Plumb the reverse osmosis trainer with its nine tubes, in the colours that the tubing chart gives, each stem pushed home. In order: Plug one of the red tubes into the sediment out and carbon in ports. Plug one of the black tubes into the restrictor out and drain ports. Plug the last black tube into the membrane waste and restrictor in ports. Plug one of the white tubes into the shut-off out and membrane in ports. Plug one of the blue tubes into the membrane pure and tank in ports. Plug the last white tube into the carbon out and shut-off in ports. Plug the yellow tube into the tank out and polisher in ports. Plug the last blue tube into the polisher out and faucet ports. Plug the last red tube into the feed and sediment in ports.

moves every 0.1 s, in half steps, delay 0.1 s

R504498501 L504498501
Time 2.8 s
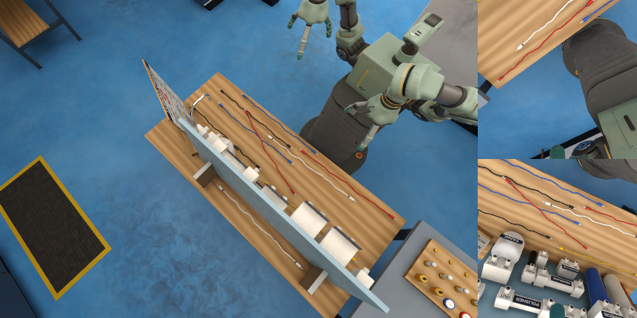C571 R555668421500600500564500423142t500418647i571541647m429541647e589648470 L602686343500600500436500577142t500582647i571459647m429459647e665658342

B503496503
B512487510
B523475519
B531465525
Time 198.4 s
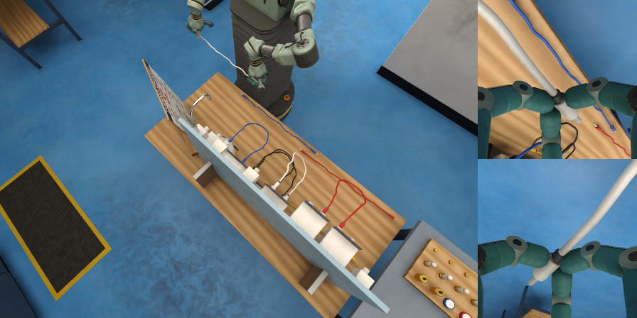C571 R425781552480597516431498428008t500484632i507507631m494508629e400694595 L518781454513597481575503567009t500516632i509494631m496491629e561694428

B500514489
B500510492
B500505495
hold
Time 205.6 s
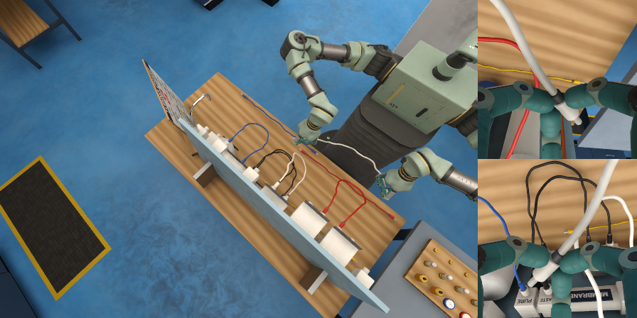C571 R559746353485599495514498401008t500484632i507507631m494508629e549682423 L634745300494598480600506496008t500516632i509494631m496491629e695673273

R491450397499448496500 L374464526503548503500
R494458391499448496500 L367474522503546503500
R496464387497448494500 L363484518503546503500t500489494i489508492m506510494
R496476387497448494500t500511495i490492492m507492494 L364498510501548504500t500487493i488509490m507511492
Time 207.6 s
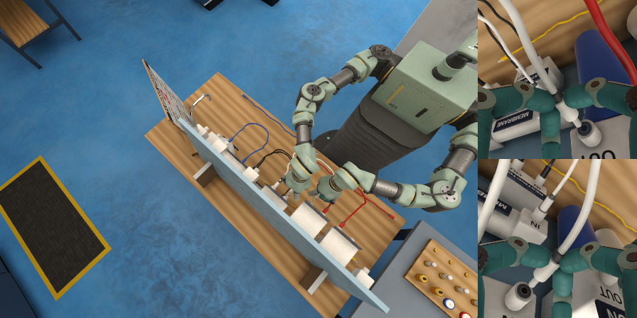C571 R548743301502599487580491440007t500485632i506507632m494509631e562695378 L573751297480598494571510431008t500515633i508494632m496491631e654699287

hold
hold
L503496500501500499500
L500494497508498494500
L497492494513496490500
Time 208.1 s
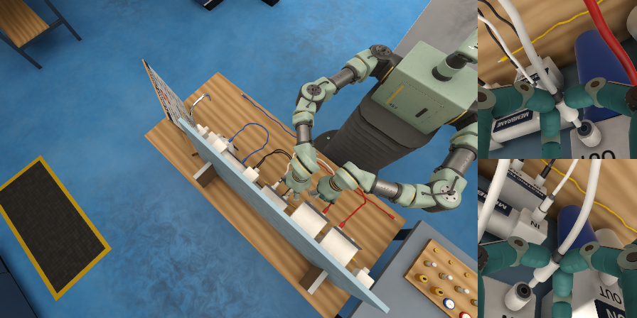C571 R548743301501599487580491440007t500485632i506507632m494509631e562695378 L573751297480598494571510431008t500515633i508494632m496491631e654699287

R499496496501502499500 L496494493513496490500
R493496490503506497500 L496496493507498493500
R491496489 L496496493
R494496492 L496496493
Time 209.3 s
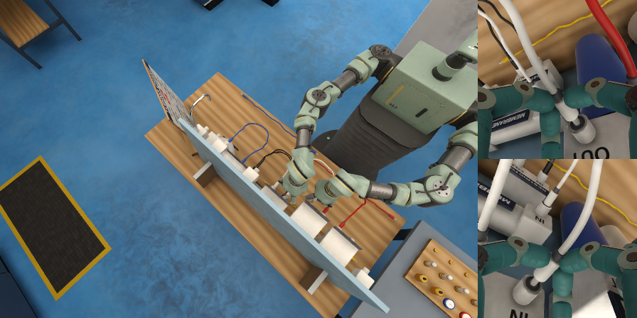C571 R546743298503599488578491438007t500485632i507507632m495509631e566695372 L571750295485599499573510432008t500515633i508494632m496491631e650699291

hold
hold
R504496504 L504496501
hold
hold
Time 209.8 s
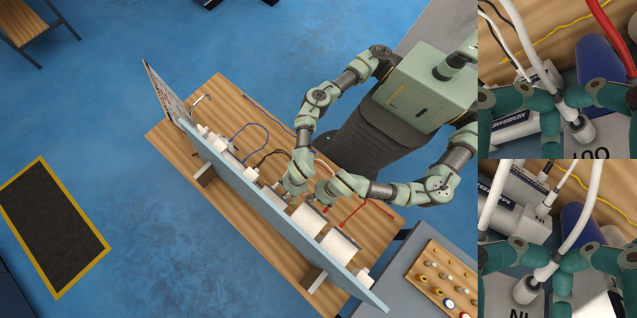C571 R546743298503599488578491438007t500485632i506507632m495509631e566695372 L571750295485599499573510432008t500515633i508494632m496491631e650699291

hold
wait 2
R500496497 L499496496
R494496492 L496496490
R491496489 L491498486
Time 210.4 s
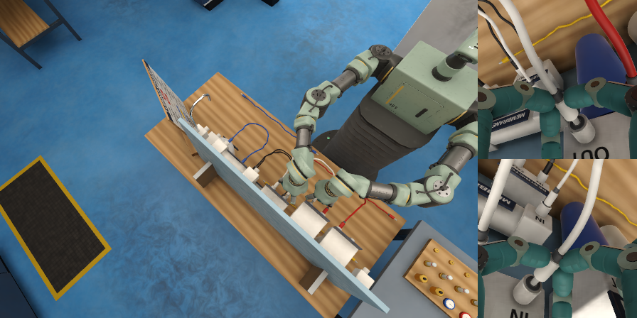C571 R545743298503599488578491438007t500485632i507507632m495509631e567695371 L570750294485599499573510432008t500515633i508494632m496491631e650699291

R490498487t500512493i488490489m507490491 L490498485t500487492i487509489m508512491
R491498489493502507500t500513492i487489488m509489490 L490498487494498506500t500485491i485510487m509513489
R493498490487502513500t500515491i485489486m510488488 L491498489487498513500t500484489i484511485m510513487
R491498492480504517500i484488485m511488488 L493498487480498517500
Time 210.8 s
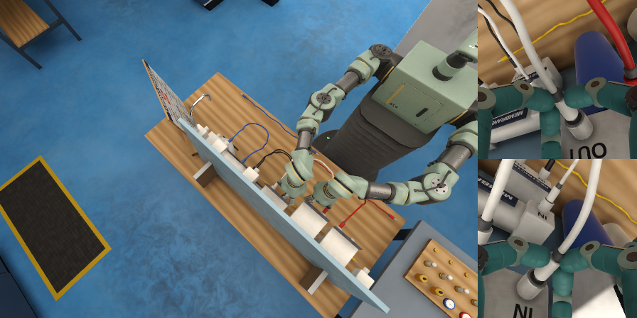C571 R544743296501599487578491438007t500484633i507507632m495508631e568695370 L569750293484599498573511432008t500515633i509494632m497491631e649700292

R491500492479502519500 L490498487480498517500
R491498492486502512500t500516490m511488487 L491498486489498511500
R494498494496500504500 L494496492497498503500
R494496494501500499500
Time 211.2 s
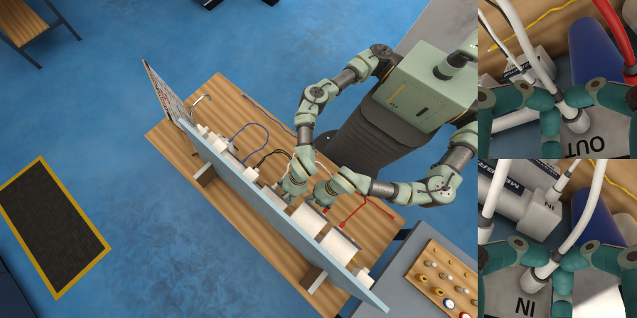C571 R543743295493597478578492438007t500484633i508506633m496509631e563696375 L568750292477597490573511432008t500515634i509494632m497491631e651700289

L497496492501500499500
R499498499 L501496496
R503498503 L504496499
R504498504 L506496500
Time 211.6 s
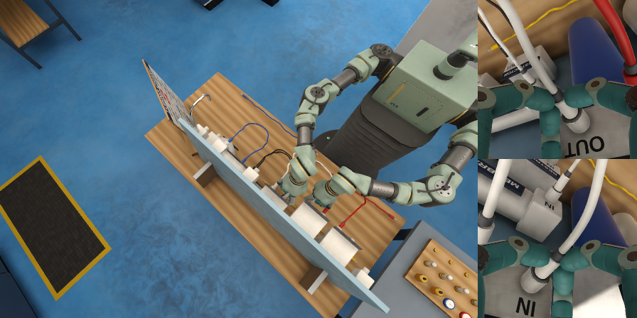C571 R543743295494598480578492438007t500485633i508507633m496509631e564696375 L568750292478597491573511433008t500515634i509494632m497491631e651700289

hold
hold
hold
hold
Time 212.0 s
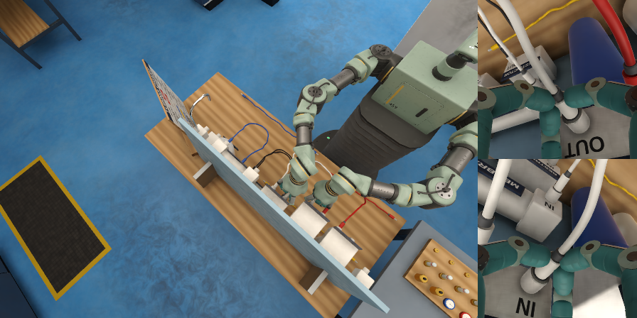C571 R543743295494598480578492438007t500485633i507507633m496509631e563695376 L568750292478597491573511432008t500515634i509494632m497491631e652699289

Lt500484489m511512488
Rt500511492i489491489m506491491 Lt500488492i489508490m506509492
Rt500502497i501498497m496497498 Lt500498496i500501496m495503498
Rt500496500i509503500m489501501 Lt500504499i508497500m488499501
R504496501t500495500i511503501m487501502 Lt500505499i509496500m486498502
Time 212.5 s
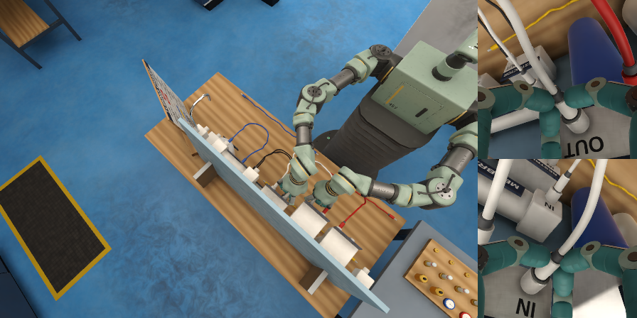C571 R543743296494598480578492438010t500483632i508508631m492509631e563695376 L569750292478597491573511432010t500516632i510493631m496490630e652699289

Rt500496500i512503501m488503502 L503496500t500505500i510496502m484498503
Ri506502501m491501502 Lt500503500i505498501m485497503
Ri501501500m493501501 Lt500500501i501500501m486498503
R500498500i499500500 Lt500499500m486499503
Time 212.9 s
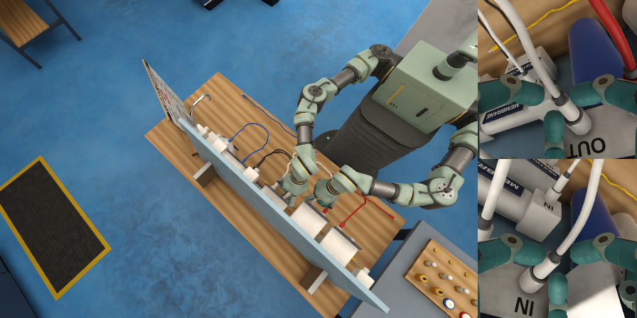C571 R544743296494598479578492438027t500480632i519510633m480511633e563695376 L569750293477597490572510432024t500521632i518490633m487489631e652700288

R501492501t500501500m498500500 L500490494t500499500m487500503
R503484506m499499500 L503482497i499500500m487500503
R506472511m500499499 L508468500m487501502
R513462521500502500500m501498499 L518458507
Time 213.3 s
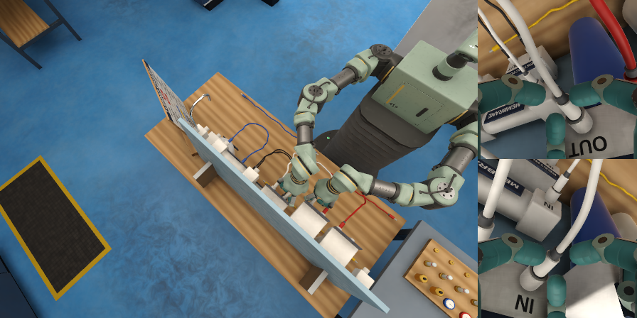C571 R544741296494598479578492438026t500480632i518510632m479511633e563694377 L569749294477597490572510431026t500520632i517490633m481488633e653699288

R527456543500510500500m502498499 L546450522501488499500
R543458567500520500500m502498500 L571448539501478499500m494502500
R554472588500532503500m503500500 L593460557501468499500m505500499
R557488602500542503500 L603474561500460497500m509500499
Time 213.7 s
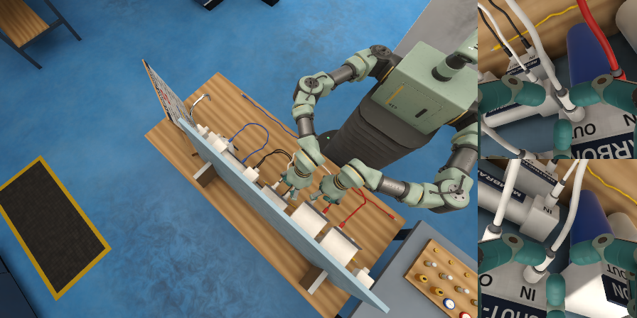C571 R548735304491598480572492431025t500480632i518510632m481509632e557689386 L577742297478597488578510438030t500520632i517490633m473490634e658691285

R555506607501548501500 L607490559499456496500m509500499
R552518610501552501500 L607502554499452496500
R552526610501552501500 L607508551499450496500
R553526612501552501500 L610512548500450497500
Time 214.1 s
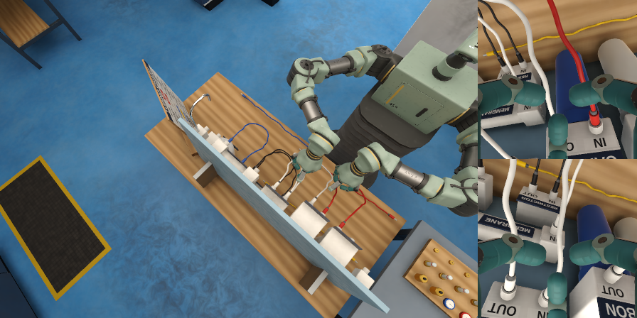C571 R556737321484597483552493415024t500480632i518510632m483510632e553684400 L594741306483597482591509459024t500520632i517490633m482490633e666681282

R554528617501552501500 L615512548499450499500m501500500
R555530618501552501500 L618512548499450499500
R554536617501552501500 L618512548497448497500
R554542611501552501500 L617512546499448496500
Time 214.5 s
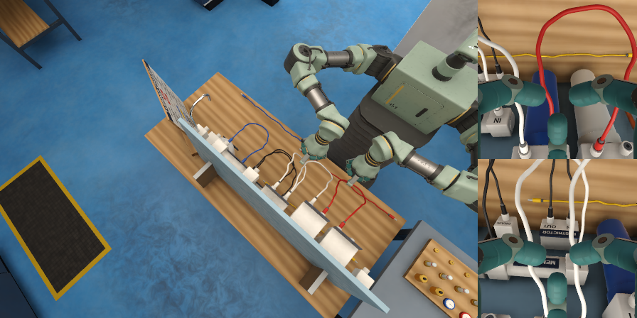C571 R565742339479597488526493404024t500480632i518510632m483510632e551679411 L612743313488597477598508485024t500520632i517490633m483490633e672671283

R552550601501552501500 L614514544497448494500
R551560591501552501500 L609518539497448494500e512454522
R551568580501552501500 L604524534497448494500e503464523
R549576570501552501500 L598534528497448494500e496478518
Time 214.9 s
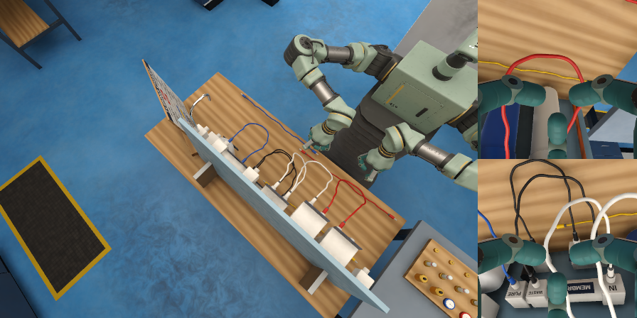C571 R572751354475597494499494400024t500480632i518510632m483510632e551677415 L629746319498596473599506513024t500520632i517490633m483490633e674662287

R549584559501550501500 L587550520496450496500e486496512
R549594550503552503500 L578570512496452496500
R550602540503552503500 L562592499497452497500
R550608532503552503500 L551610488497454497500
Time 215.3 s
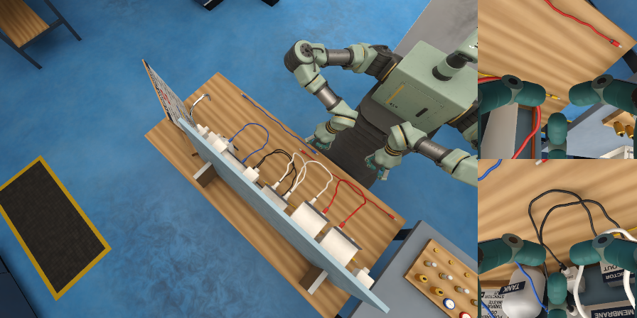C571 R580766363474596502471494404024t500480632i518510632m483510632e552680408 L642756321507596472592504538024t500520632i517490633m483490633e671663289

R548608525501550504500 L541624478499456499500e464592471
R547606523501546504500 L534632471499458501500e471610464
R544600521501544504500 L529636467499460501500e481622459
R541596521500542503500 L525636466497460503500e491624458
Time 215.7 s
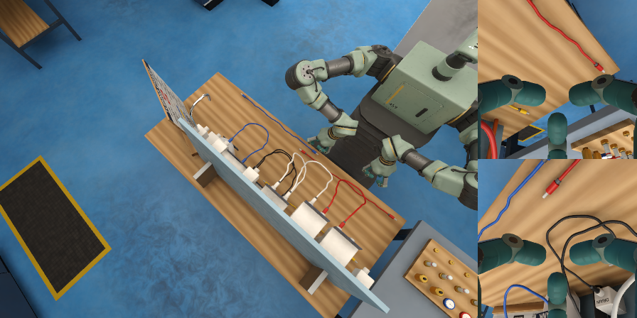C571 R586783366473596511447495415024t500480632i518510632m483510632e553690394 L647777317514595474581504559024t500520632i517490633m483490633e665678284

R537584519499538504500 L522626466499464504500
R531570519499534504500 L521608470497470506500
R523546514 L515574479499480504500
R514524508499512501500
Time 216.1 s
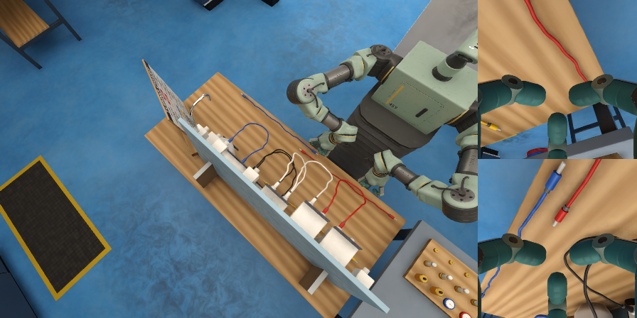C571 R592795369474595515432493427024t500480632i518510632m483510632e556700386 L650795312517595475569506572024t500520632i517490633m483490633e665694279

hold
hold
hold
hold
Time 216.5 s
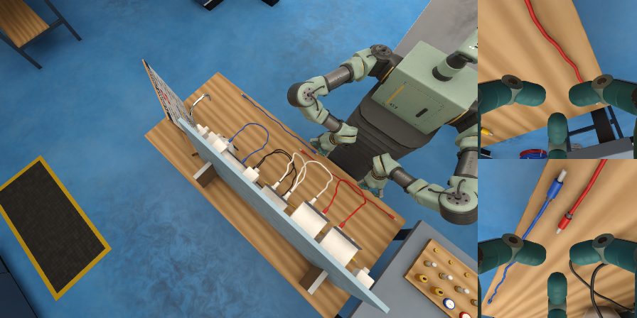C571 R592797370474595515431493428024t500480632i518510632m483510632e556701386 L650797312517595476567507574024t500520632i517490633m483490633e666696278

hold
hold
R501498501
R500498500 L500498503
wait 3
R501498501
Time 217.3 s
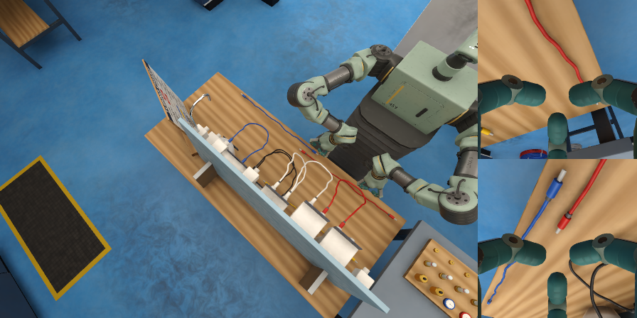C571 R592797369474595515431493428024t500480632i518510632m483510632e556701386 L650797312517596476567507574024t500520632i517490633m483490633e666696278

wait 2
B500504500
B501514500
B502528500
B502541500
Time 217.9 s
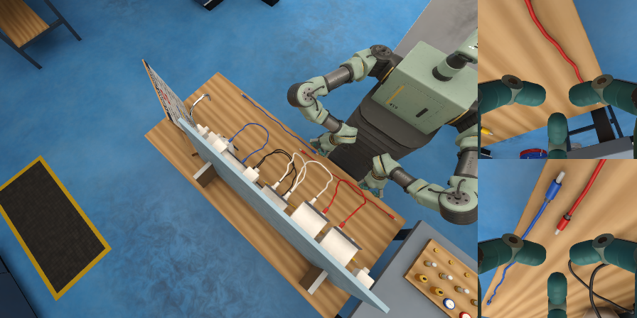C571 R593797368475596515431493428024t500480632i518510632m483510632e560701382 L652797310517595475568507573024t500520632i517490633m483490633e670696274

B503551500
B503557500
B503558500
B503554499
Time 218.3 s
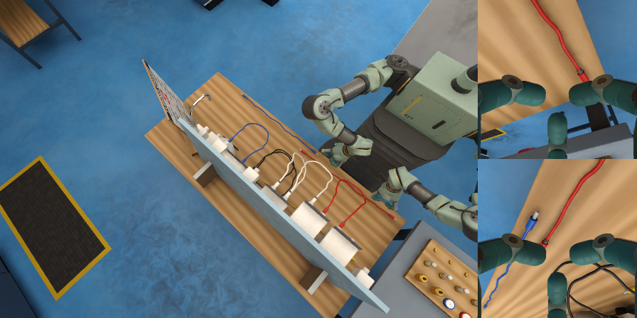C571 R610797350474595516431493428024t500480632i518510632m483510632e576701365 L668797292517596476567507574024t500520632i517490633m483490633e686696257

B503545499
B502533500
B501518501
hold
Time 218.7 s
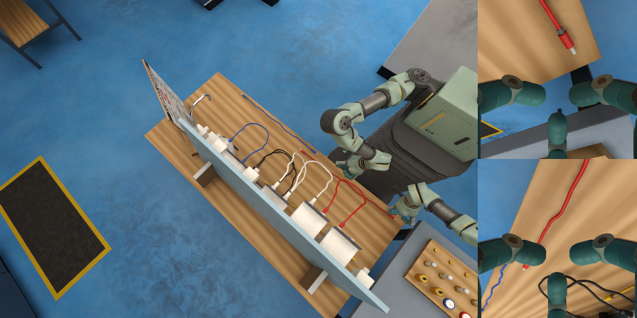C571 R622797337474595516431493428024t500480632i518510632m483510632e585701355 L680797280517596476568507573024t500520632i517490633m483490633e695696247

hold
hold
hold
hold
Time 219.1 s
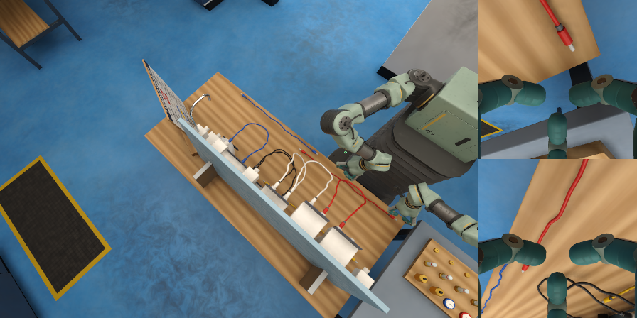C571 R621797339474595515431493428024t500480632i518510632m483510632e585701355 L679797281517595475568507573024t500520632i517490633m483490633e695696247

hold
hold
hold
hold
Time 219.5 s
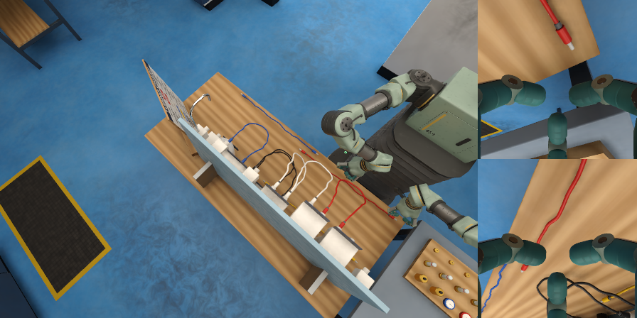C571 R622797337474595516431493428024t500480632i518510632m483510632e585701355 L680797280517596476567507574024t500520632i517490633m483490633e695696247

hold
hold
hold
L480504480e511516491
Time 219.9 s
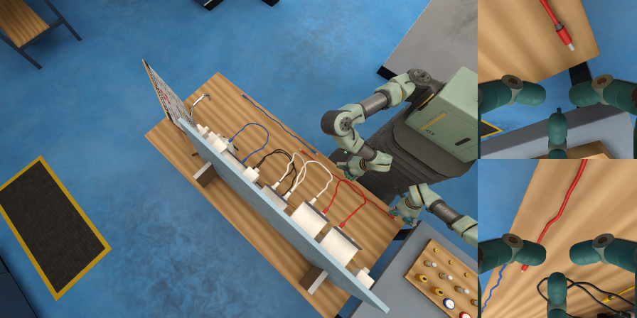C571 R622797338474595515431493428024t500480632i518510632m483510632e585701355 L680797280517596476567507573024t500520632i517490633m483490633e695696247

L457512458e522536483
L433520434e525544480
L420524422e517544486
L413524415e501538496
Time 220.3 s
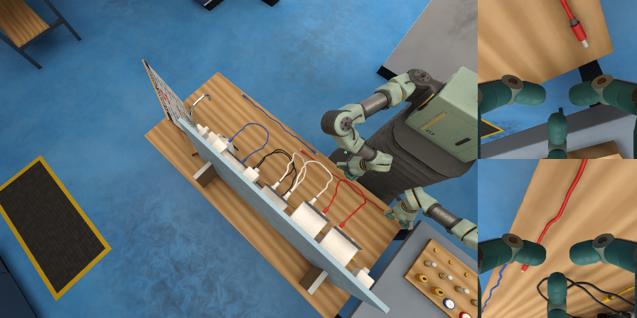C571 R622797338474595515431493428024t500480632i518510632m483510632e585701355 L673799274517596476567507574024t500520632i517490633m483490633e698701244

L411524414e493540502
L410524412e486544506
L410528415
L410526415499500501500
